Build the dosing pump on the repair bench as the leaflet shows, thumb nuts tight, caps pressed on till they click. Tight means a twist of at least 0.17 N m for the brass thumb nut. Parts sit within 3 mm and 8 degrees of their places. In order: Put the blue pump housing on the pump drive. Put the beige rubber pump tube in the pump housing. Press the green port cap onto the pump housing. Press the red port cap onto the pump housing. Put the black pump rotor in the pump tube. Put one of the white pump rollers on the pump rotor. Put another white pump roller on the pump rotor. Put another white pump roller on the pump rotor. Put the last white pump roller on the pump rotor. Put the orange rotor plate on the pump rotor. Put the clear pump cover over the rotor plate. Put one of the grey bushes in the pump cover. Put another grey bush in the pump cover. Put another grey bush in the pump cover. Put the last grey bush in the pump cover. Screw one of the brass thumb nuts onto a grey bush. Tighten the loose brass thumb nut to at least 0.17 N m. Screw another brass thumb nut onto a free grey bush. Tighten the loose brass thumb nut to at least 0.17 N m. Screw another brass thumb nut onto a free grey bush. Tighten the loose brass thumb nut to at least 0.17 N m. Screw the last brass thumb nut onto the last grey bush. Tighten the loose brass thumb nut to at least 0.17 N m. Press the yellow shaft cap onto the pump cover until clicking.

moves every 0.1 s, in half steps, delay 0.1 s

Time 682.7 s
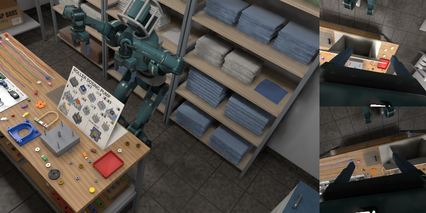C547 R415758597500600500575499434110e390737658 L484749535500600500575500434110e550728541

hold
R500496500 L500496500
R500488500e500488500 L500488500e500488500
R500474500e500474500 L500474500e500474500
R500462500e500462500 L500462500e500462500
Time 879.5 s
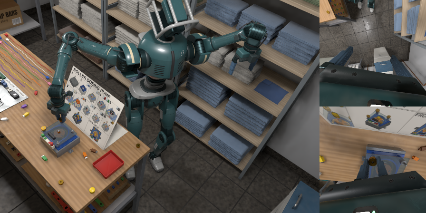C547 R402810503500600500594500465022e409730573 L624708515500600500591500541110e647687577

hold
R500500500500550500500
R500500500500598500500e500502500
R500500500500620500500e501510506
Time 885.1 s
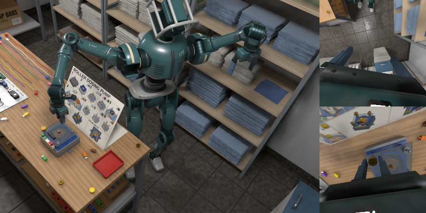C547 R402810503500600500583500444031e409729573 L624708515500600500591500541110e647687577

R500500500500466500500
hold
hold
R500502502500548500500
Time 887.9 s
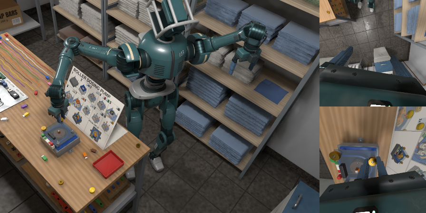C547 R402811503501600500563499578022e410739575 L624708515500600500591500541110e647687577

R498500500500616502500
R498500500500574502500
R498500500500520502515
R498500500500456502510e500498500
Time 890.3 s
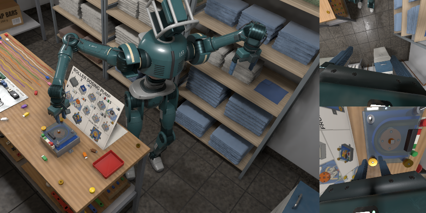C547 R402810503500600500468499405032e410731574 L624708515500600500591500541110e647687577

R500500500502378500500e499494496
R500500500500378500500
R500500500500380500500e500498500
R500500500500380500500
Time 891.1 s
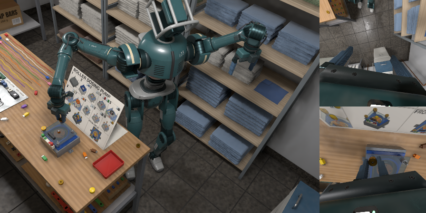C547 R402811503500600500593500464023e409729573 L624708515500600501591500541110e647687577

hold
hold
hold
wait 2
R500500502500548500500e500504500
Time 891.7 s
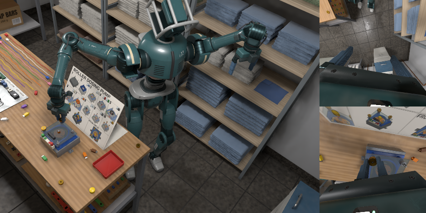C547 R402811503500600500594500467022e409729573 L624708515500600500591500541110e647687577

R500500502500598500500
R500500502500622500500e500506500
R500500500500622500500
R500500500500622500500e500508500
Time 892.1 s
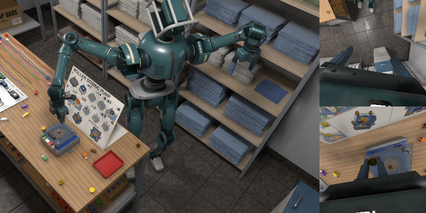C547 R402811503500600500554500416022e409730573 L624708515500600501591500541110e647687577

R500500500500622500500e501508506
R500500500500622500500
R500500500500622500500e500506500
R500500500500622502500e501512506
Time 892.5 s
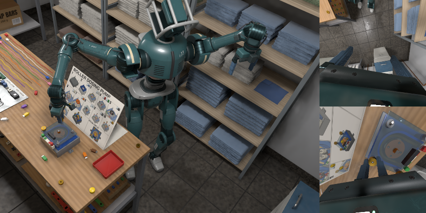C547 R402811503500600500470500405022e410731573 L624708515500600501591500541110e647687577

R500498500500622502500
R500498500500622500500e500506502
R500498500500622500500
R500498500500622502500e500508500
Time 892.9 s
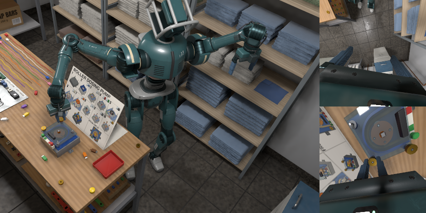C547 R402811504500600500407500463022e410733574 L624707515500600500591500541110e647687577

R500498500500622502500
R500498500498624502500e503514504
R500498500498622502500
R498498500500622502500e501510504
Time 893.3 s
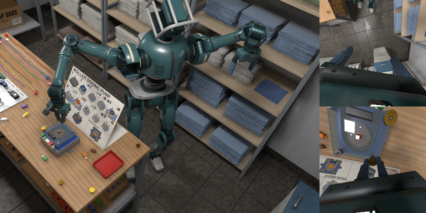C547 R402811504500600500412500548022e410735574 L624708515500600501591500541110e647687577

R498498500500622500500
R498498500500624500500e501510504
R498498500500622502500e502514502
R498498500500622502500
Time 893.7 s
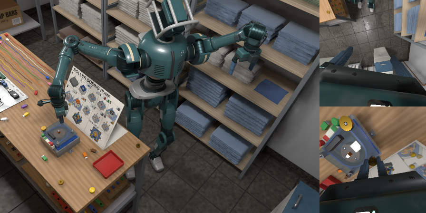C547 R402811503500600500481500598022e410737575 L624708515500600500591500541110e647687577

R498498500500622502500e501508504
R498498500500622502500e502514502
R498498500500622502500
R498498500500624502500e502514502
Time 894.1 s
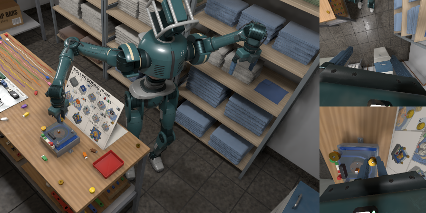C547 R402811503500600500563500578022e410740575 L624708515500600501591500541110e647687577

R498498500500616502500
R498498500498574502500
R498498500498520500514
R498498500500456500510e500498500
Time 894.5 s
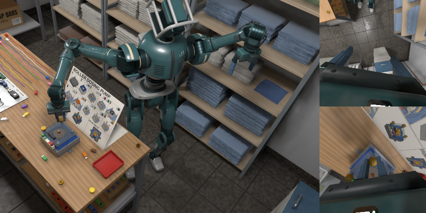C547 R402811503500600500597500523022e411741576 L624708515500600501591500541110e647687577

R500500502500406500500
R502502500500382500500e498488498
R502500500500378500500
R500498500500378500500e498488498
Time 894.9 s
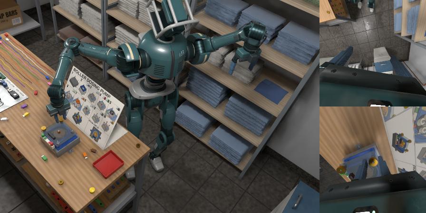C547 R402811503501600500563500577032e410739575 L624708515500600500591500541110e647687577

R500500500500380500500
R500500500500380500500e499492496
R500500500500378500500
R500500500500378500500e500490502
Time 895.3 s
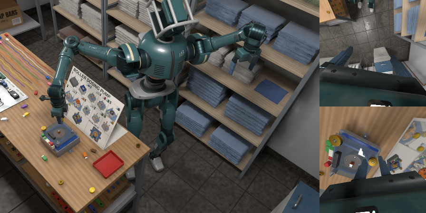C547 R402811503500600500482500598032e410736575 L624708515500600500591500541110e647687577

R500500500500378500500e499494496
R500500500500378500500
R500500500500378500500e498490498
R502500500500380500500e500494500
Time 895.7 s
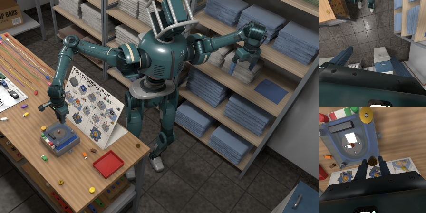C547 R402811503500600500413500548032e410734574 L624708515500600501591500541110e647687577

R500500500500380500500
R500500500500378500500e499494496
R500500500500378500500
R500502500500378500500e500494500
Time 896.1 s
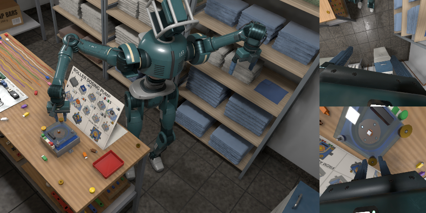C547 R402811503500600500407500464032e410732574 L624708515500600500591500541110e647687577

R500502500502378500500e499496496
R500500500502380500500
R500498500500380500500e500494500
R500500500500378498500
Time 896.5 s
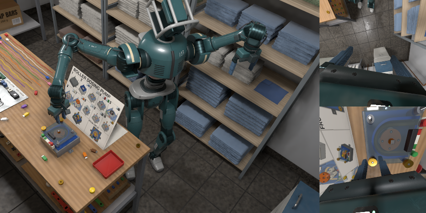C547 R402811503500600500467500406032e409731573 L624708515500600501591500541110e647687577

R500500500500378498500e500498500
R500500500500378500500
R500500500500380500500e500498500
R500500500502380500500
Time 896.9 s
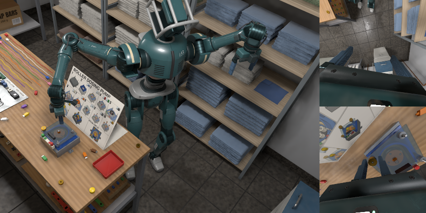C547 R402811503500600500552500414032e409730573 L624708515500600501591500541110e647687577

R500500500502386500481e499498496
R500500500500422500500
R500500500500466500500
R500500500500492500500
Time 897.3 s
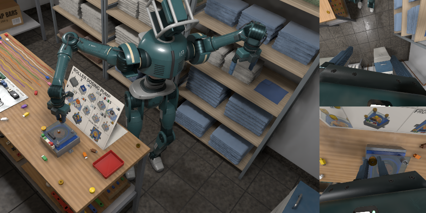C547 R402811503500600500594500465024e409729572 L624708515500600500591500541110e647687577

R500500500500498500500
hold
hold
hold
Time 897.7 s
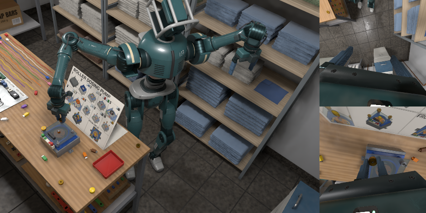C547 R402811503500600500594500466023e409729572 L624708515500600500591500541110e647687577

hold
R500500500500546500500e500504500
R500500500500592500500
R500500500500614500500e500506500
R500500500500616500500
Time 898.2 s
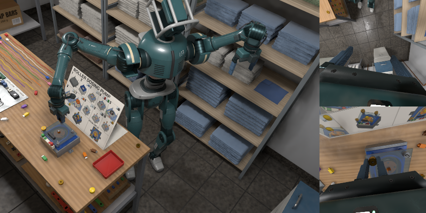C547 R402811503500600500565500424022e409730573 L624708515500600500591500541110e647687577

R500500500500616500500e501508506
R500500500500614500500
R500500500500614502500e501510506
R500500500500616502500
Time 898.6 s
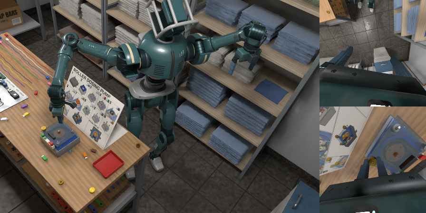C547 R402811503500600500488500401022e409731573 L624708515500600500591500541110e647687577

R500500500500616500500e501508506
R500500500500616500500
R500500500500616500500e501508506
R500500500500616502500
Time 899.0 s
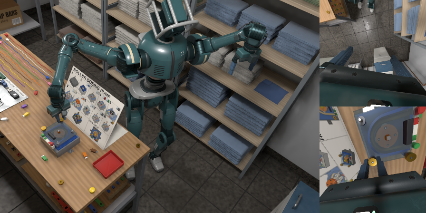C547 R402811503500600500418500443022e410732573 L624708515500600500591500541110e647687577

R500500500500614502500e500510502
R500500500500614502500
R500500500498616502500e501508504
R500500500498614502500
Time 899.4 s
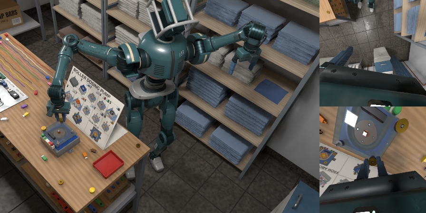C547 R402811503500600500402500522022e410734574 L624708515500600500591500541110e647687577

R500500500500606502500e503508504
R500500500500596500500
R500500500500590500500e501510504
R498500500500590500500
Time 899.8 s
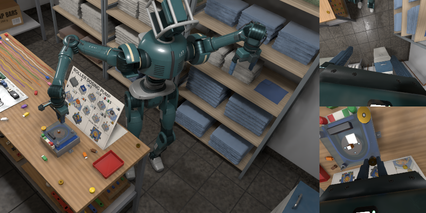C547 R402811503500600500440500580022e410735574 L624708515500600500591500541110e647687577

R498500500500590500500e501510504
R498500500500590502500
R498500500500590502500e501508504
R498500500500590500500
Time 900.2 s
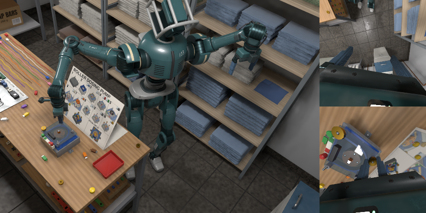C547 R402811503500600500501500600022e410737575 L624708515500600500591500541110e647687577

R498500500500590500500e502514502
R500500500500496500500
hold
hold
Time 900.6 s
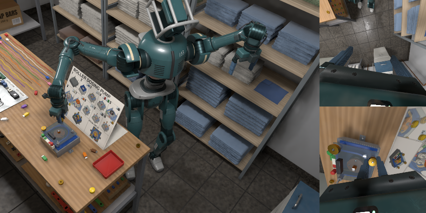C547 R402811503500600500515500599022e410737575 L624708515500600500591500541110e647687577

hold
hold
R500500500500526500500
R500500500500550500500e501508504
R500500500500542500500
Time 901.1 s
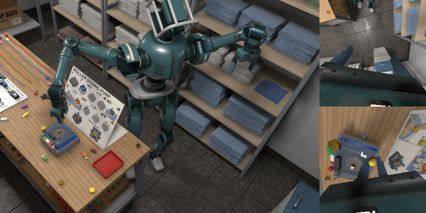C547 R402811503500600500526500597022e410737575 L624708515500600500591500541110e647687577

hold
R500500500500506500500
hold
hold
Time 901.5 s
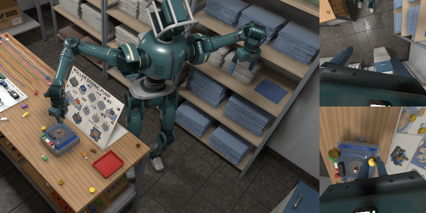C547 R402811503500600500538500592022e410738575 L624708515500600500591500541110e647687577

R500500500500502500515
R500500500500502500510
hold
hold
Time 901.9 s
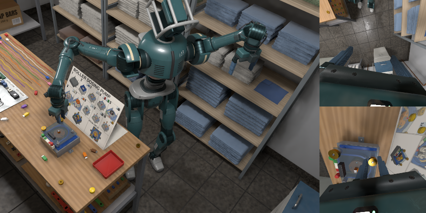C547 R402811503500600500539500592032e410738575 L624708515500600500591500541110e647687577

R502496498500498500500
R513472490500486500500
R531450478500470500500
R557450463500450500500e490486470
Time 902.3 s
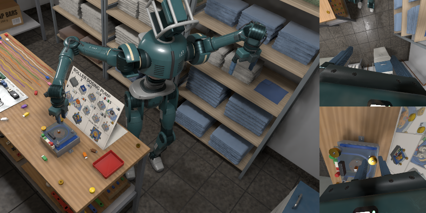C547 R404807502500600500533500594032e410736574 L624708515500600500591500541110e647687577

R579464452500434500509e486492452
R589478449500422500500e485500446
R591488453500418500500e486500440
R590498461500416500500e488498436
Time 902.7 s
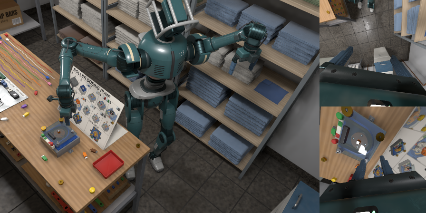C547 R420800492500600500484500599041e407735563 L624708515500600500591500541110e647687577

R589502467502416500500e490498434
R586504471500414498500e495500433
R586506473500414498500e497500431
R583510479500414498500e499498431
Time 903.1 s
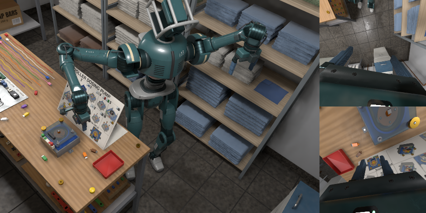C547 R438801486500600500430500571041e405735549 L624708515500600500591500541110e647687577

R583512483500412500500e506500426
R583512485500412500500e505500428
R584514487500412498500e512502423
R584516491500414498500
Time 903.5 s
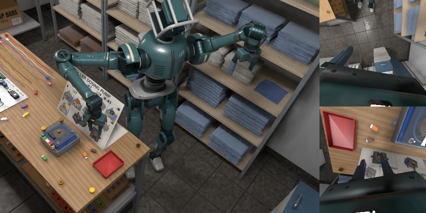C547 R455803482499600500401499515041e407735533 L624708515500600500591500541110e647687577

R585518495500414500500
R585520497500412500500
R587522499500412498500
R586524503500414498500
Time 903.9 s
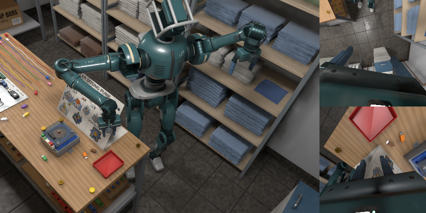C547 R473807481499600500412499453041e412735515 L624708515500600500591500541110e647687577

R588528507500416498500
R589532512500416498500
R591536514500418500500e566512412
R592544518500422500500
